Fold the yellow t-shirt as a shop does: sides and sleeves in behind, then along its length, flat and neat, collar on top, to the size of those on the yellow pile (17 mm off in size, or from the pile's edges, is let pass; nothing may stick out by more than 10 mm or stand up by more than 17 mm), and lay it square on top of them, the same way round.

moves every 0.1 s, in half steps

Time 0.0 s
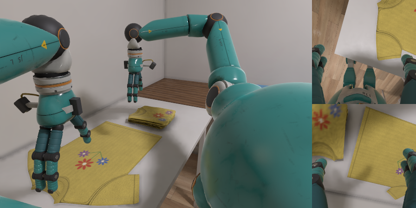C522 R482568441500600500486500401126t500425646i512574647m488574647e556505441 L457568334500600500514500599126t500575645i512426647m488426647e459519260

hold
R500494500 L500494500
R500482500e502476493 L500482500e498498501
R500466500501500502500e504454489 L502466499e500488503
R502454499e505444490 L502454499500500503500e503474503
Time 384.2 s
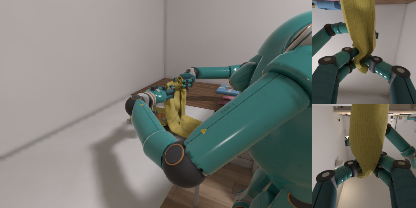C522 R532568476458500409591506458000t500493642i512508645m488508645e630561516 L515567448551500586414494551000t500505642i512492646m488490646e517570330

R512514496504496507500 L508514494503510505500
R513520495504496507500 L510518493504512507500
R515520494504496507500 L513520491504510507500
R518522491505496506500 L518520491502508508500
R520522490505498506500 L520524490502508508500
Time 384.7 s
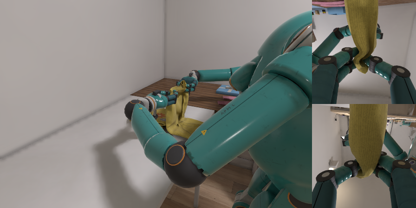C522 R536573474462502408592513462000t500493642i512508645m488508645e632563514 L519572445559502581420487559000t500505642i512492646m488490646e518571332

R521524489505498506500 L519524488505508509500
R523526488504496507500 L519526485504508507500
R522524486505496509500 L521524484505508509500
R521524484506496508500 L524526485503508510500
R521524484507496510500 L524524485504508512500
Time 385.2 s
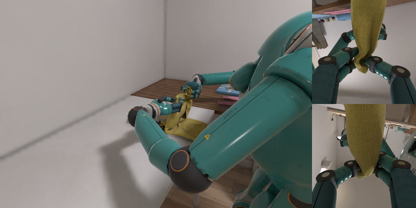C522 R542579470464504407591521465000t500493642i512508645m488508645e636566513 L524578442564503577426479563000t500505642i512491646m488490646e520573330

R521526484507496510500 L521526484504508512500
R521526484510494511500 L521528484506510511500
R522524486510494511500 L522526486506510512500
R522524486510494511500 L522526486506510515500
R521524484511494512500 L525526487505512518500
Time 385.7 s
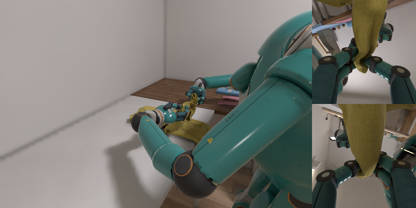C522 R548587466468509406590534473000t500493642i512508645m488508645e639568511 L531586437571509570436465569000t500505642i512491646m488491646e522575329

R521524484512494514500 L523526488507512517500
R521526484514494513500 L522524486507510517500
R520524487514492513500 L522524486505510518500
R521522489515492515500 L520522487506510520500
R521522489517492516500 L519522488508510520500
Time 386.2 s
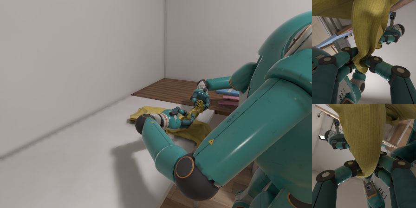C522 R554594462473517405586549484000t500493642i512508645m488508644e643569510 L537593434575517564450451572000t500505642i512491646m488491646e523576328

R519520488518494518500 L519520488508510523500
R519520488518494518500 L519518488508510525500
R520520490518494518500 L519518488508510525500
R519518488521492518500 L519520488508510525500
R519516488521492518500 L519518488509508527500
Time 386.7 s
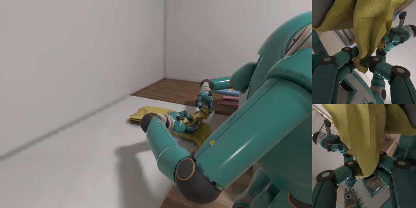C522 R559599459474528408578563498000t500493642i512508645m488508644e647568510 L542598430576528559468437571000t500504642i512491646m488491646e523576326

R519516488520494517500 L519516488508508528500
R519516488520494517500i500487494 L519516488507508526500
R517514489520494517500 L518514491507506526500
R517514489522494516500 L518514491507506526500e508500485
R516512487523494518500 L517512489507506526500
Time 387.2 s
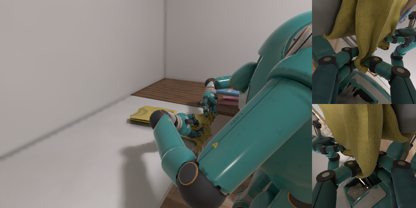C522 R564603456474544414566573517000t500493642i512508645m488508644e652566511 L547603427570543557491426567000t500504642i512491647m488491646e524575322

R516512487522494516500 L516512487507504526500
R517512489521496514500 L517514489505504527500
R513510491522496516500 L514512493504504525500
R511512492520496517500 L512510494506504524500
R511512492519496515500 L514512493506504524500
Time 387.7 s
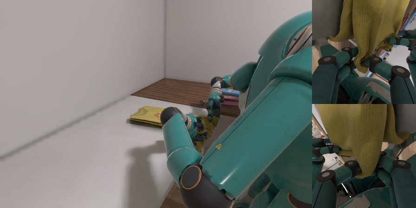C522 R567607453471555422555577533000t500493642i512508645m488508644e657563511 L550606425561555557510423563000t500504642i512491647m488491646e525574317

R512512494521498514500 L514512493504504525500
R511510494520498512500 L511510494505502522500
R507506496511498508500 L507506496503500514500
R502502499504500503500
R500500500
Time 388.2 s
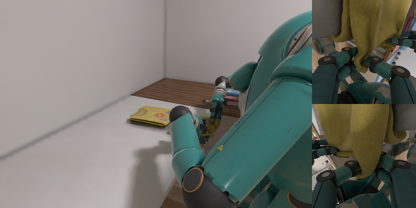C522 R569609452467562429547576544000t500493642i512508645m488508644e661561511 L552608424553562558523424561000t500504642i512491647m488491646e525573315

hold
hold
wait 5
R496494502493500495500 L495494503498500492500
R492488506486502490500 L489488506497500481500
R487484509482502487500 L486484507494498476500
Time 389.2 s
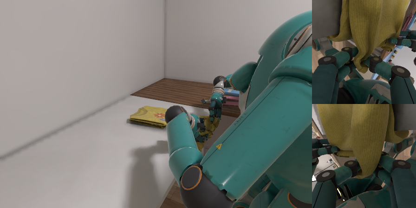C522 R569608453469559426551577540000t500493642i512508645m488508644e659562511 L551607424557559557517423562000t500504642i512491647m488491646e524573316

R487482509479502486500 L486486507494496476500
R487482509478504484500 L484484508494496476500
R484484508478504484500 L485484510493496474500
R480482508477504482500 L483482511494496471500
R480482510477504482500 L483482511494496471500
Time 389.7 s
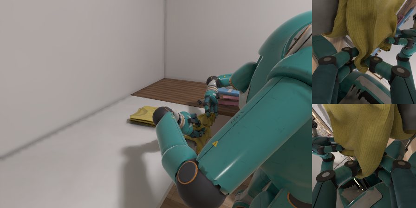C522 R565602455474547416563575522000t500493642i512508645m488508644e653564512 L548602427568547556496425567000t500505642i512491647m488491646e523573321

R480482510477506482500 L481482512492494472500
R479482511476506481500 L481482512492494472500
R479482511479506482500 L481482512492494472500
R478482509479508482500 L481484515493494474500
R475482508480508483500 L480484517492492475500
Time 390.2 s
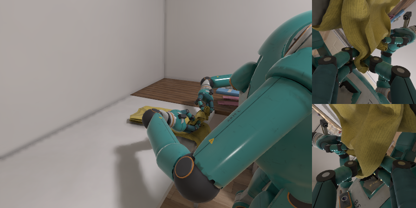C522 R559597458476533409576565503000t500493642i512508645m488508644e647566511 L543597430575533557475434571000t500505642i512491646m488491646e522574326

R472482508480508483500 L481484519492492475500
R473484505483506484500 L481484519492492477500
R479488502486506487500 L484486517494494480500
R488492499492504493500 L492492511
R497500495497502499500 L501498506
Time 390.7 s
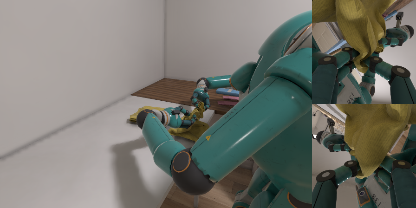C522 R553593459474523406583555490000t500493642i512508645m488508644e642568511 L539593435577522560460444573000t500505642i512491646m488491646e522575331

R506510490505498506500 L510510497502502508500
R515520485513494511500 L516518492507504517500
R519526485517494516500 L523524488508506523500
R521526484521494518500 L526526489509508527500
R522524486521492518500 L525522487509508527500
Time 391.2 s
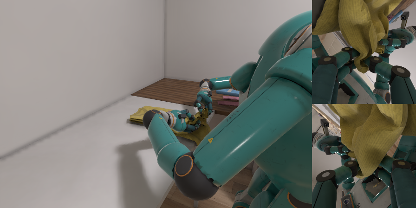C522 R557599455475533409575566503000t500493642i512508645m488508644e645568510 L544599432575532558475434570000t500505642i512491646m488491646e523575328

R520522487521492518500 L523518488507506526500
R520518487523494518500 L521518489507506526500
R521518489523494518500 L520518487508506528500
R520516490524494519500 L519516488509506529500
R519514488524494519500 L519514488508506528500
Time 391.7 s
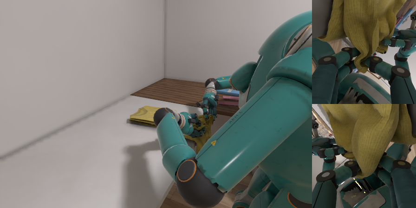C522 R563604452473547416562575523000t500493642i512508645m488508644e651566511 L549604429568547557497425566000t500504642i512491646m488491646e523574323

R519514488523496518500 L517514489506504529500
R517514489522496516500 L515514490505504527500
R515514490521496514500 L513512491505504527500
R512512489521496514500 L511512492504504525500
R513512491521498514500 L511512492503502523500
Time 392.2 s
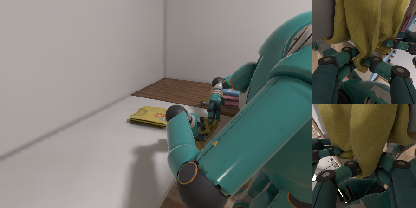C522 R567608449469559426550577540000t500493642i512508645m488508644e656563511 L552607427557559557518423562000t500504642i512491647m488491646e523573319

R511510494519498510500 L510510493504502521500
R505506497513500507500 L506506495503502514500
hold
R502500499500500500500
hold
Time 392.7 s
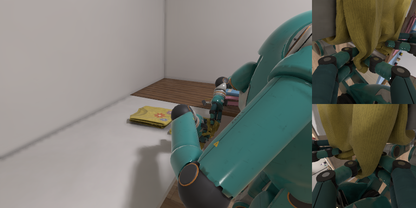C522 R568609448466563430547576546000t500493642i512508645m488508644e658562511 L553609426552563558525424560000t500504642i512491647m488491646e524572317

R500500500
L501500502
hold
hold
hold
R497496495506500508500
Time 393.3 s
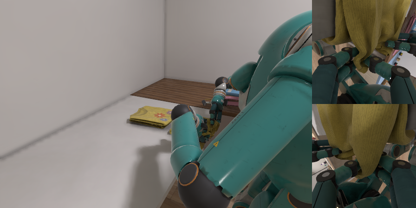C522 R568609448466563430546576546000t500493642i512508645m488508644e658562512 L554609426552563558525424560000t500504642i512491647m488491646e524573317

R497492490511500517500t500510495i500491496m500491496
R501494488513500520500t500496501i500503500m500504500
R506498490510498520500t500490503i500507501m500508502
R512500489509498518500t500480503i500517501m500518502
R518500486509498518500t500488503i500509502m500510502
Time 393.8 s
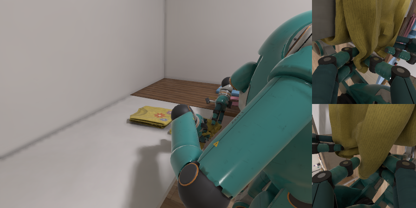C522 R569608445456564437533577555020t500481645i512518646m488518646e663562510 L554609426552563558525424560000t500504642i512491647m488491646e524573317

R520502487509498518500t500487501i500512501m500512501
R521506489508498516500t500496500i500504500m500504500
R522510491507496514500t500494500i500507500m500506500
R522514491507496514500t500497500i500503500m500503500
R522516491509496513500t500496500i500504500m500504500e527494491
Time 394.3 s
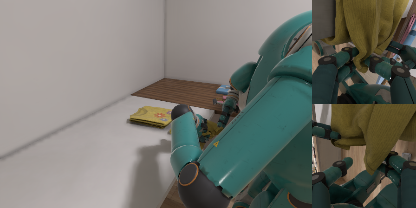C522 R574611443448561440520576562037t500472645i512527647m488527647e672561507 L554609426552563558525424560000t500504642i512491647m488491646e524573317

R520516492508496511500t500497500i500503500m500504500e523494492
R519518493508496511500i500503500m500503500e522496491
R520518494507498510500t500498500i500503500m500503500
R521518501506498508500
R523520509507498505500t500498500i500502500
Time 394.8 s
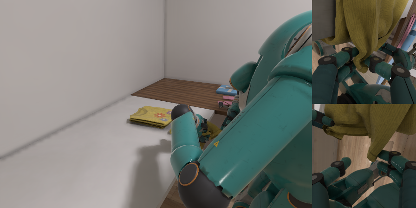C522 R580616442445561443511573568045t500469645i512530647m488531647e677559504 L554609426552563558525424560000t500504642i512491647m488491646e524573317

R519518515507498505500
R515516517508498507500t500498500m500501500
R512512523508498507500i500501500
R508510528507500505500i500501500m500502500
R507510530507500505500m500501500
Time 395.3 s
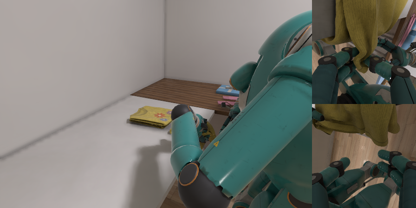C522 R583619448442562447506568573048t500467645i512532647m488532647e680554506 L554609426552563558525424560000t500504642i512491647m488491646e524573317

R506510529507500505500t500499500i500501500m500501500
R503510528507500505500i500501500m500501500
R500508525507502505500t500499500
R496506522508502507500i500501500
R496506518506502508500t500499500i500501500m500501500
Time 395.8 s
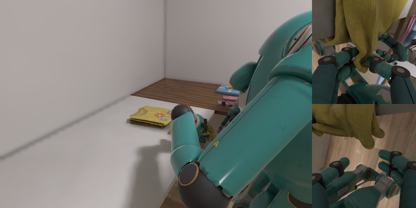C522 R584621454439562451503564577049t500466645i512532647m488533647e681550508 L554609426552563558525424560000t500504642i512491647m488491646e524573317

R491506518506502508500
R489506517507502505500i500501500
R486506516507502505500
R484506517507502505500t500499500i500501500m500501500
R481506516505502506500
